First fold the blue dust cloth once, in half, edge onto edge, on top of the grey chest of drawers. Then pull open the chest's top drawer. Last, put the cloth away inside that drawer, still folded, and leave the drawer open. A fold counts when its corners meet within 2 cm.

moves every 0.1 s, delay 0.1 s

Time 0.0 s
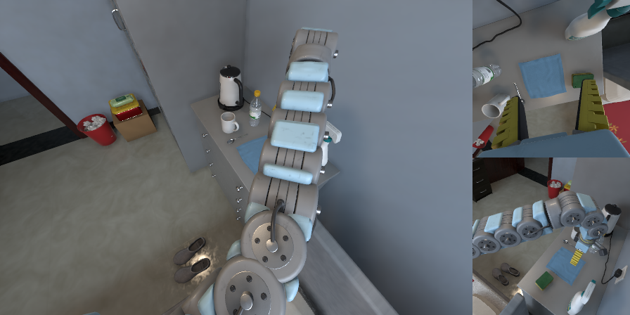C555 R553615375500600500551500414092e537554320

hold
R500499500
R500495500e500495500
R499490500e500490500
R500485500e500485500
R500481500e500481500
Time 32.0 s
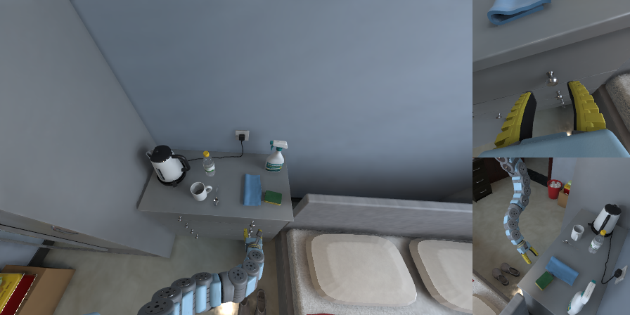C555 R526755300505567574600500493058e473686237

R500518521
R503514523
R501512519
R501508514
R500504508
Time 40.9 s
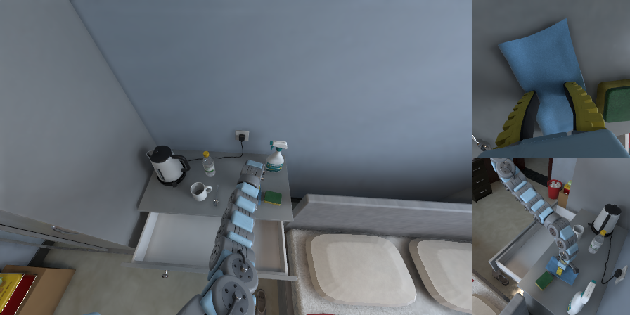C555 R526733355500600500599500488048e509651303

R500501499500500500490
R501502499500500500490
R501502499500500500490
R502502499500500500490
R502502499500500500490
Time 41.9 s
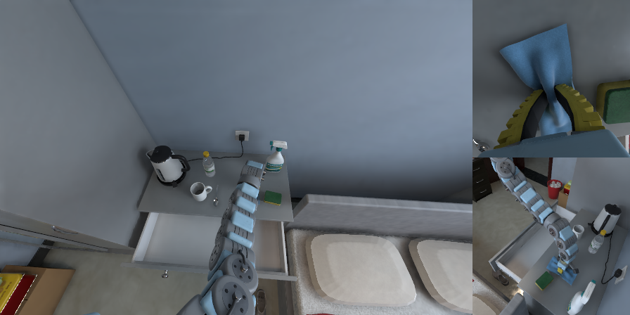C555 R526734355500600500599500488014e509651303

R499502499500500500493
hold
hold
R499495499
R499487499
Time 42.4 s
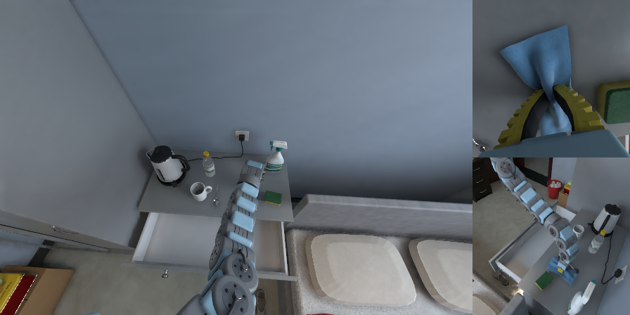C555 R526733355500600500599500489009e509651303

R498475500
R498465500
R498460496
R499462488
R498473473e476497488
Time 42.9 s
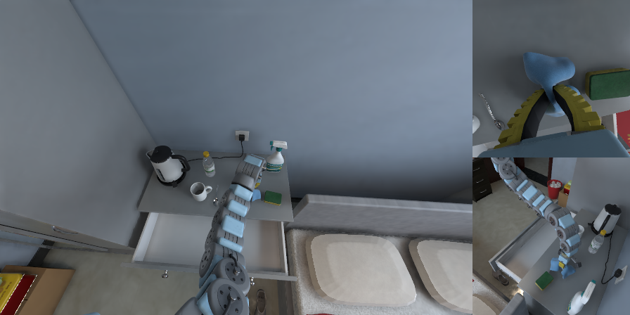C555 R525716353500600501599500489009e502649301

R500483460e471497483
R500494450498499500500e468498479
R501500448e470498479
R500503446498499500500e470495479
R500503446e473492481
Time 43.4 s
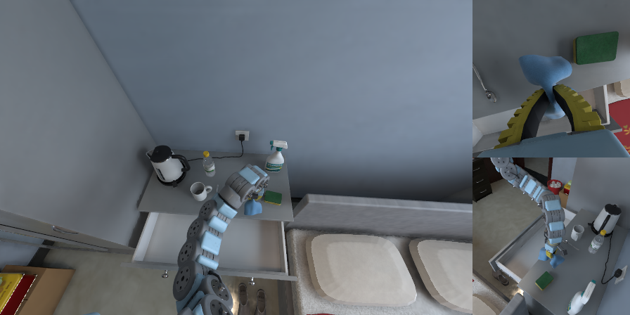C555 R525709329500600502599501490009e485647291

R500503446498499500500e478495481
R501503447
R500508448497499499500
R500515451498498499500
R500528458
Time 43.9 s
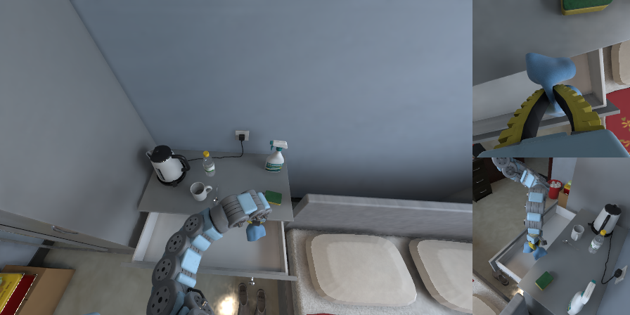C555 R525712301500600501600500492009e474647278

R501538467
R501545479
R500548488e502521490
R499547493
R499541495
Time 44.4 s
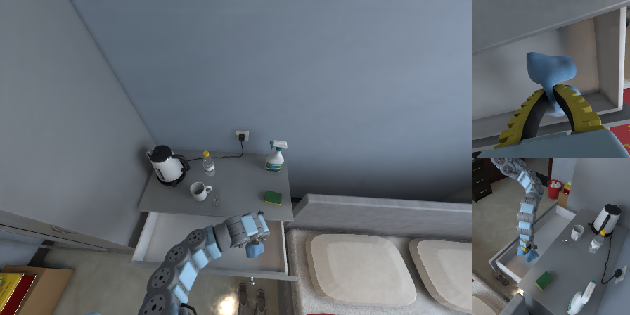C555 R525736287499600500600501492009e473659268

R500529496
R499517498
R499508499
hold
hold
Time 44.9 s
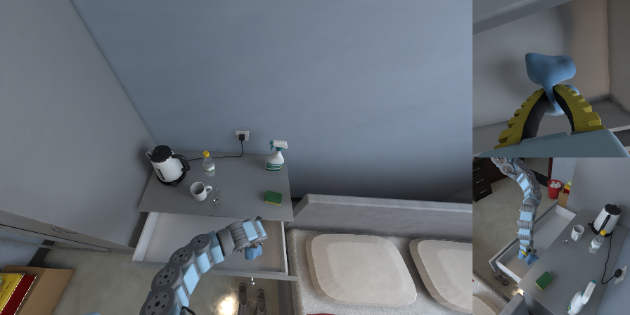C555 R524748286500600500600500492009e474666265

hold
hold
R500507500
R500514500
R497521499
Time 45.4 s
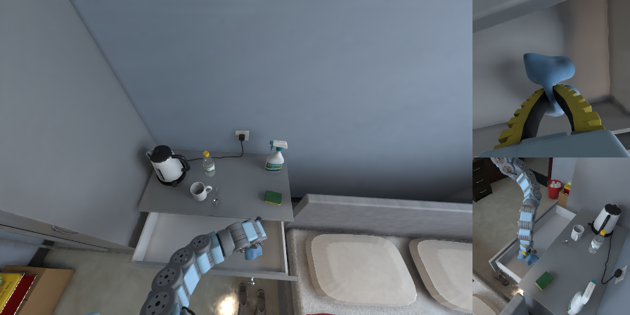C555 R525750286500600500600500493009e474667264

R491526500
R485526501
R484522501
R486521501
R494520501
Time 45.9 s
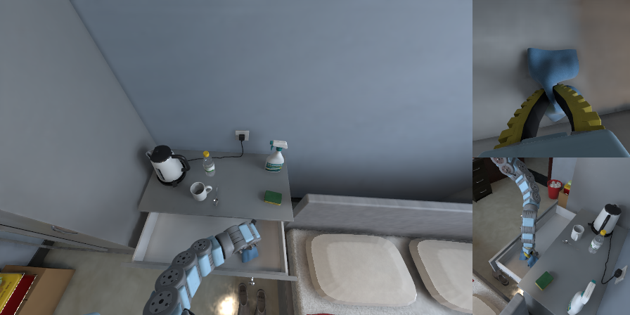C555 R518763286500600500600500493009e474673262

R500518500
R500514499
R501507499e503501501
hold
hold
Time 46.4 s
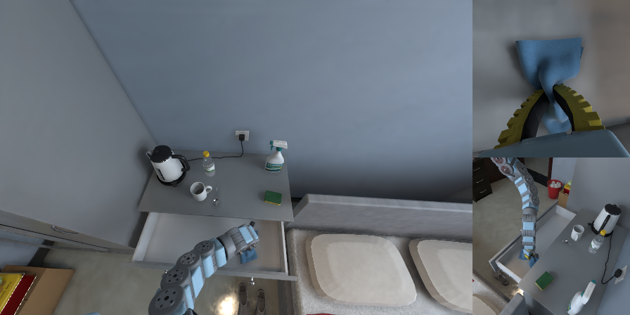C555 R518771286500600500600500492009e476677261

hold
R501502500500500500508
R502502500499500500523
R503501500499499497500
R503500500500499494524
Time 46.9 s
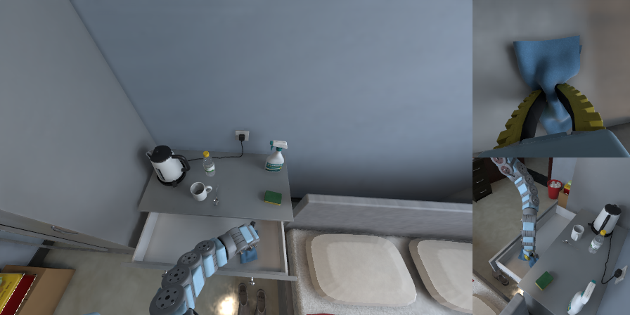C555 R519771286501600499600499492029e476677262

R502500499499500490500
R503499499499500487500
R506498500499500486500
R511498500499500488500
R520499502500500492500
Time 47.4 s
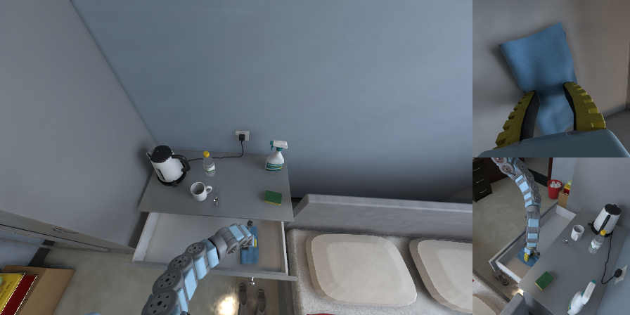C555 R522770286520598498598479493047e469677260

R528501502
R533501502
R530500501
R519496500500499500500
R510491500500500501506
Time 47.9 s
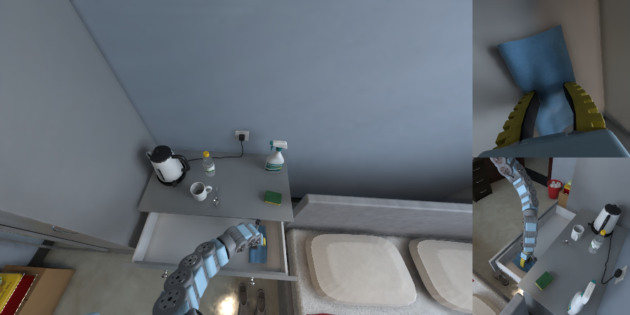C555 R536769287524597498597475493047e477679261

R504481500500500504500
R504471501500500506516
R504465501500500507500
R502460503500500508511e506478514
R501457503500500508500e507476515
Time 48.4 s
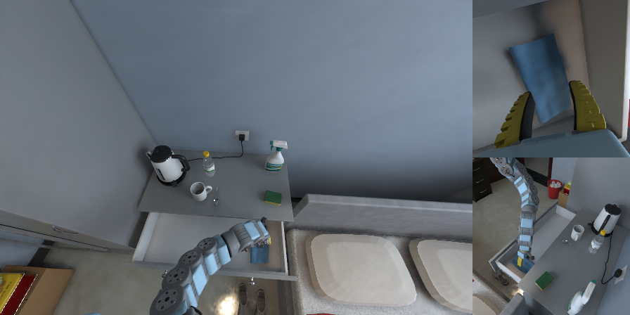C555 R538754287515599499599485493068e479673263

R500458503500500508508e509477513
R501462503499500508500
R500467503499500507500
R499478501499500506500
R499487501
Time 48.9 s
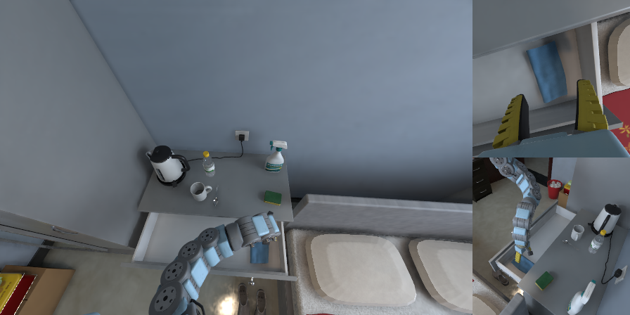C555 R538734289503600501600498493083e483662269

R501493501499500502500
R501498501499500501503
hold
hold
hold
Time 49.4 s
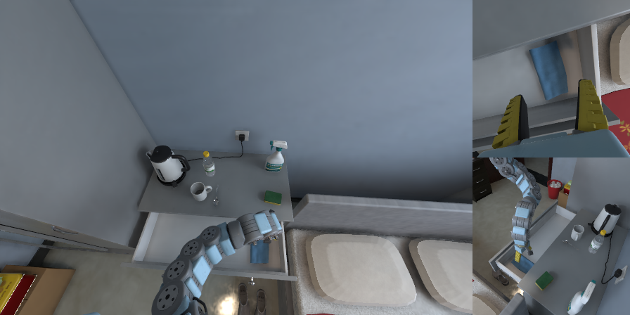C555 R538731289500600500600500493086e484660271

hold
R499506500500500500490
R498514501500500500463
R497527502
R496538505501500500460
R493545505501500500463
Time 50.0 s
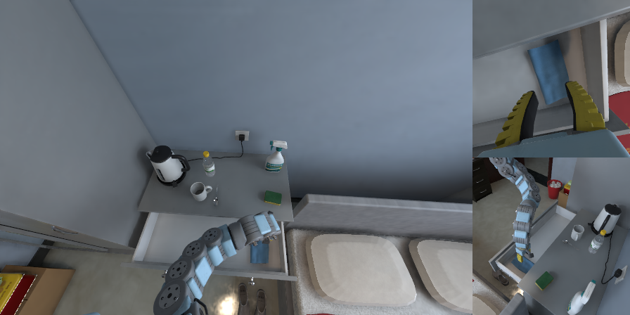C555 R537741290499600499600500493043e485663270

R493546505501500499466
R495540504
R497531503
R499525502
R498522500
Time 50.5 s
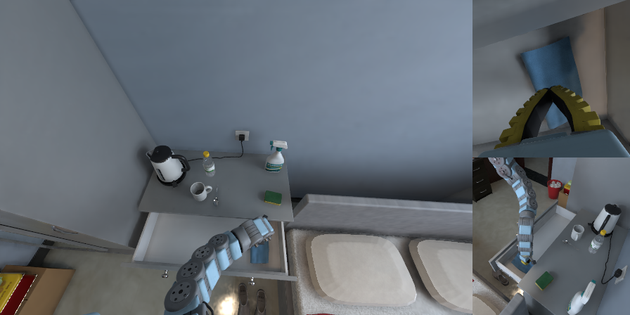C555 R535763292500600499600500493000e489674266

R497519500
R494517499
R486511496e490503499
R481503494
R479500493
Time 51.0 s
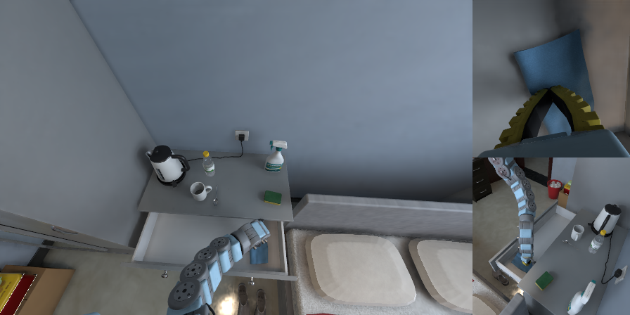C555 R530771291500600500600500493000e490678265

R481498493
R485491495
R492480498500500500512
R500465502
R503455504499500500540
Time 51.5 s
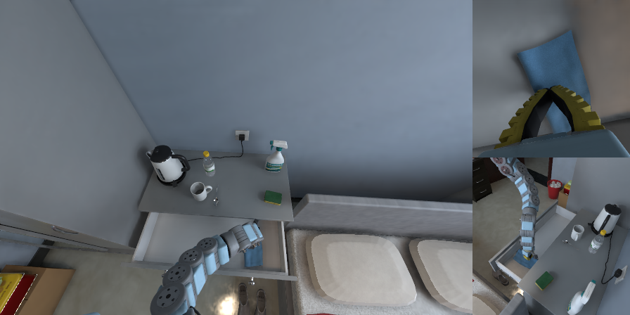C555 R523764288500600501600500493006e478675263

R507452508499500500534
R510453510499500501540
R511454511499499501530e505476515
R510459511499499500521e505477516
R508470509
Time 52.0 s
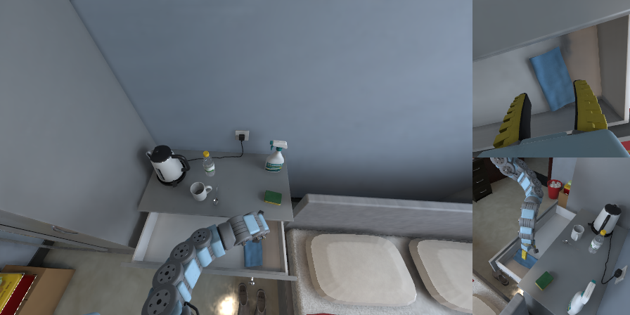C555 R527738292500600501600500493079e476662269

R504482506
R502492502
hold
hold
hold
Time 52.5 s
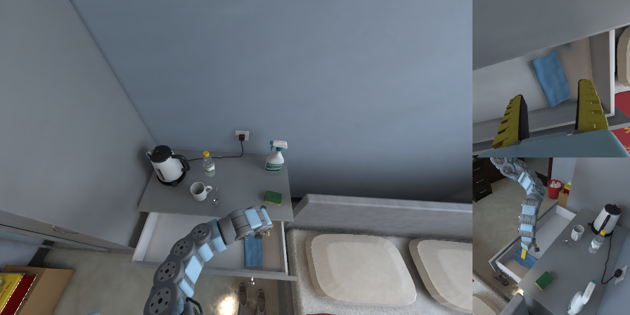C555 R529731294500600500600500493086e477657272

hold
hold
hold
hold
hold
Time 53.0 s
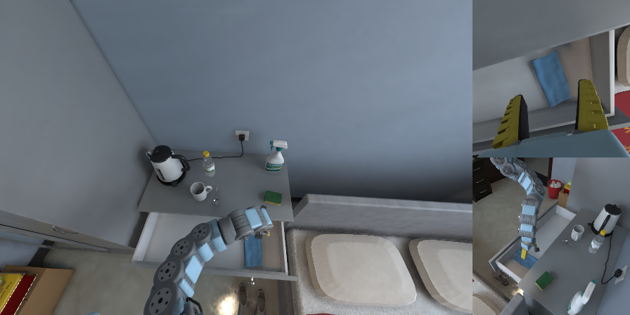C555 R529731294500600500600500493086e477657272

hold
hold
hold
hold
hold
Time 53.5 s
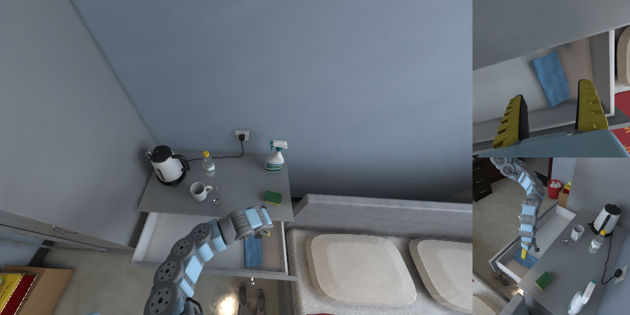C555 R529731294500600500600500493086e477657272

done
